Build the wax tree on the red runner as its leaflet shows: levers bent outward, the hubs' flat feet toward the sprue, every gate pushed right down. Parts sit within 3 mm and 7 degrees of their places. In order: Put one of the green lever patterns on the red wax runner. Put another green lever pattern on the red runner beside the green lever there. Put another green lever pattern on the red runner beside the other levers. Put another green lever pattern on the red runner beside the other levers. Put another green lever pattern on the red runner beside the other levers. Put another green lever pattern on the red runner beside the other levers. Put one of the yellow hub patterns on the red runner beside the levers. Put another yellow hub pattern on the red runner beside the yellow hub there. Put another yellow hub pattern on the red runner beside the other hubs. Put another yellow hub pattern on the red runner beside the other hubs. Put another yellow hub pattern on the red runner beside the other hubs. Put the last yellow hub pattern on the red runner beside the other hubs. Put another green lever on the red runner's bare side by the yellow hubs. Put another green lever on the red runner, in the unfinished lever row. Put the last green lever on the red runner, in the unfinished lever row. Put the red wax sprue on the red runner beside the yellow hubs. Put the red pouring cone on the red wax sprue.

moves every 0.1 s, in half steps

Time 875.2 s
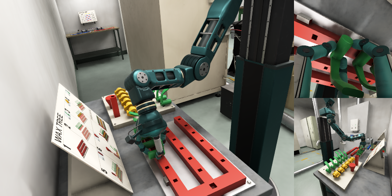C526 R495612374503600506467496594036t500477654i524514655m477514654e540561426

Rt500499500i501500500m499500500
R501502502t500499500i502501500m498501500
Rt500499499i502501500m498501500
Rt500498499i503502500m497502500
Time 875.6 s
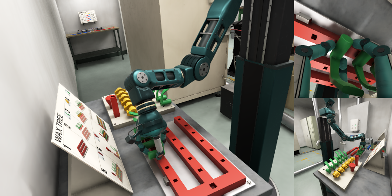C526 R495612374503600506467496594039t500474654i526515655m475514654e540561426

R500502500t500493499i505503499m494503499
Rt500492499i504502498m493504498
Rt500495499i501501498m498501498
Rt500499499
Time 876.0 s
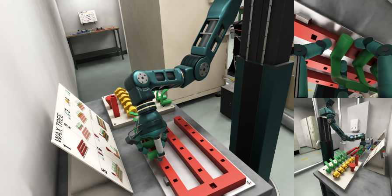C526 R495613374503600506467496594051t500467653i529517653m470517653e540561426

R498494501t500501500i499499499m502499500
R498480501501498504500m502499500
R497462499501492508500
R498448494501486519500
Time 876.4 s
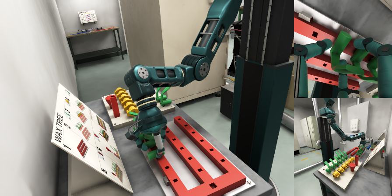C526 R494608374499600506464494593048t500468653i528516652m472516652e540561426

R495438493500480528500
R493436494502476532500
R492442497504474533500
R490452502503476531500
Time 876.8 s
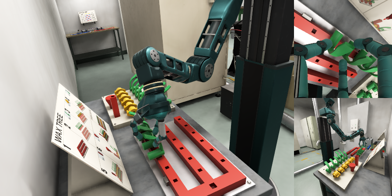C526 R492595373475597505451483585048t500468653i528516652m472516652e543562424

R488460507505478528500
R485464510505480528500
R482466515505476530500
R478466526507472536500
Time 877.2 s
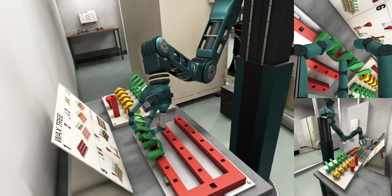C526 R488587376455589502443469576048t500468653i528516652m472516652e546564425

R471466537510466543500
R466470552514460548500
R463476564520456550500
R463484576523456549500
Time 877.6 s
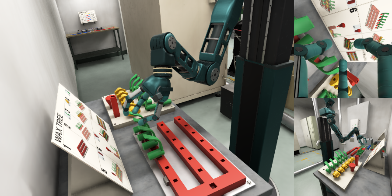C526 R480581387428569493439441553048t500468653i528516652m472516652e551570432

R466490584526454546500
R473494592531454542500
R480496598533452536500
R490500602536452533500
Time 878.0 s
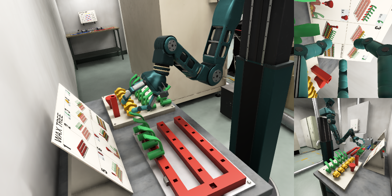C526 R475579403416551481445420523048t500468653i528516652m472516652e559576444

R497502604538454530500
R507504607541454527500
R516504608543456522500
R523504609545456517500
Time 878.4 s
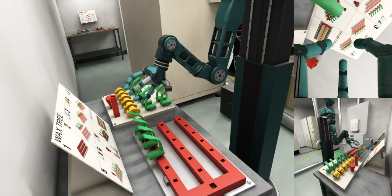C526 R477580428417543464463410478048t500468653i528516652m472516652e568580455

R529506607546456514500
R534508605547458512500
R542508602546458508500
R545508600547458505500
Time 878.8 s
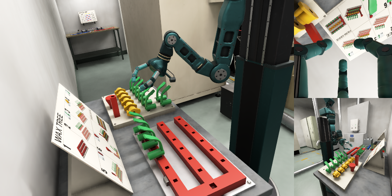C526 R484581447425549455480419445048t500468653i528516652m472516652e574581460

R551510598549458500500
R556510594552458497500
R561510590553460492500
R568510581553460488500
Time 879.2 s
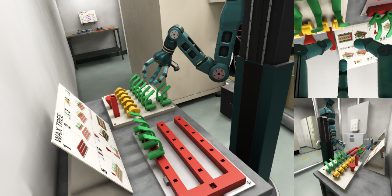C526 R498584469442569457502448415048t500468653i528516652m472516652e576581462

R568512570552462484500
R561520558548464481500
R544532543544466481500
R523544527536470482500
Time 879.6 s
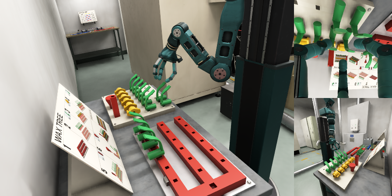C526 R510589480461587470520476405048t500468653i528516652m472516652e578581462

R505554513528474485500
R492562501522476489500
R486562492518480491500
R483548489510484494500
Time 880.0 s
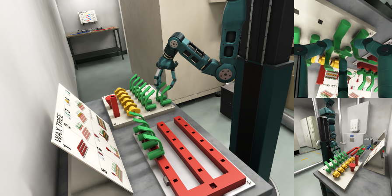C526 R508602481473594478534488407048t500468653i528516652m472516652e582582460

R485532489505490496500
R491514493502496499500
hold
hold
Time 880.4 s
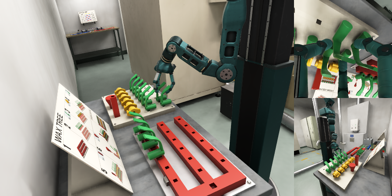C526 R507605480475594478537489408048t500468653i528516652m472516652e582582460

R503500501505500496500
R502504499510500492500
R499510498514500486500
R497518499517500483500
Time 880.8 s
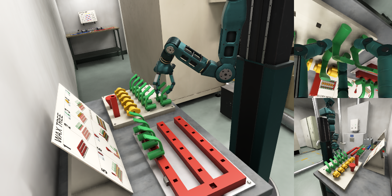C526 R507606480482597486536493407048t500468653i528516652m472516652e581582460

R497530499515500483500
R500538500510500487500
R500542500505500492500
R499538503
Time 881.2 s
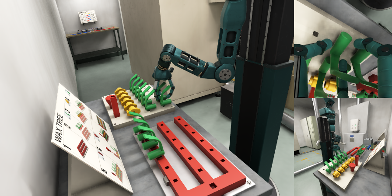C526 R507614480490599492536496407048t500468653i528516652m472516652e579581460

R499524503
hold
hold
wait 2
Rt500507501i496497501m504497501
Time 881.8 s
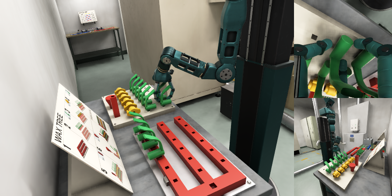C526 R507616480490599492536496407048t500468653i528516652m472516652e580582460

hold
Rt500508500
Rt500508499i495497500m506497500
Rt500510498i495497500m506497500
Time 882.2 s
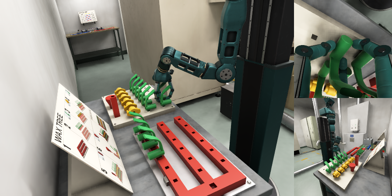C526 R507616480490599492536496407037t500475654i525514654m476514654e580582460

Rt500511498
Rt500512496i494496499m507496498
Rt500514495
Rt500516493
Rt500517492
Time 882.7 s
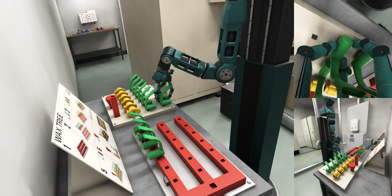C526 R507616480490599492536496407036t500477654i524514655m477513655e580582460

hold
hold
R500490500
R502478499
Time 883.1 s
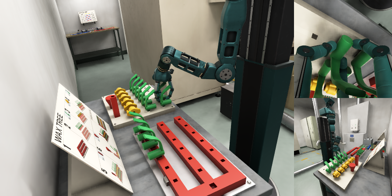C526 R507615480490599492536496407036t500477654i525514655m477514655e580582460

R502466499
R501460502499500503500
R500446506495506508500
R500432511487516516500
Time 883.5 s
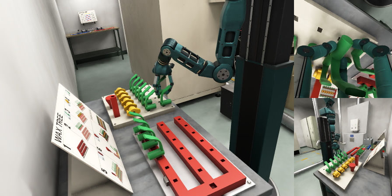C526 R507605481485598490533495406036t500477653i525514655m477514655e578581460

R498418511476526526500
R492412507469532536500
R480418493464536540500
R469432476461538537500
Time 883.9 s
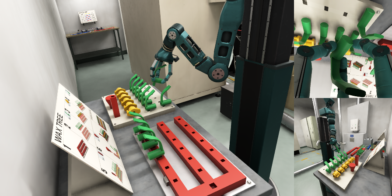C526 R504588480457587475514479403036t500477653i525514655m477514655e575581462

R459450454457540532500
R451464435453540529500
R449478419452540525500
R451488407452538519500
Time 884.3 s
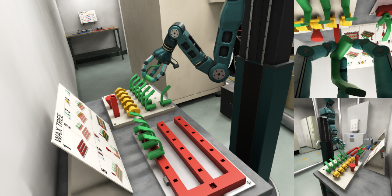C526 R493580466433566466494450414036t500477653i525514655m477514655e574581462

R455498395450538515500
R457502390450538511500
R463502388453538507500
R466502385454536503500
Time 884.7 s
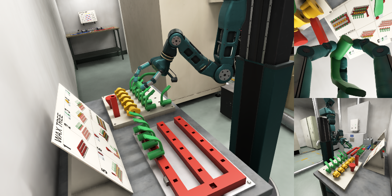C526 R484580444420550467478424439036t500477653i525514655m477513655e576581458

R469504381455536500500
R473502380456536498500
R478502378457538493500
R484502375457538489500
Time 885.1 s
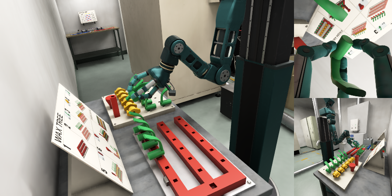C526 R479580419413543476463411474035t500477653i525514655m477513655e571580453

R488502374460538485500
R489500373461540483500
R495498376462542478500
R502498377463542476500
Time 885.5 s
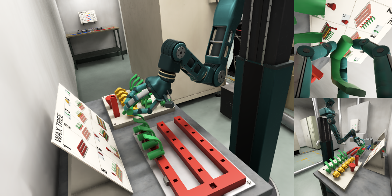C526 R477580394414549490450414511035t500477653i525514655m477513655e561576439

R507500379465544471500
R513500384465544466500
R518502392468546461500
R523508405471546458500
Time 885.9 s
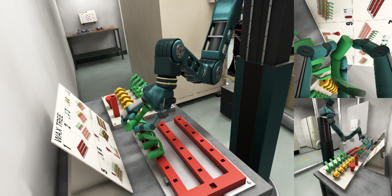C526 R481581371427568503441434547035t500478653i525514655m477513655e551566422

R527516421474546454500
R531524436475544452500
R535532457477544451500
R535542474480544450500
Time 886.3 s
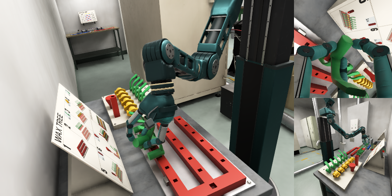C526 R488588359456589510444464575035t500478653i525514655m477513655e545556413

R537554490482544449500
R539560500484542448500
R537566512486538452500
R532562517489532459500
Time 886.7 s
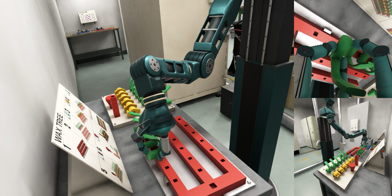C526 R497600359492599508460490591035t500478653i525514655m477513655e541555415

R521552515494520472500
R510538509497510486500
R503522503
hold
